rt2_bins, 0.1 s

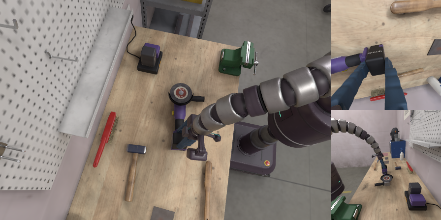R 617 309 106, 23 19 -95, -17 97 15, 58. Camera 679 520 1074, 4 -35 -94, -98 -22 4

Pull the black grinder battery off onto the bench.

0 128 129 131 121 128 127 190
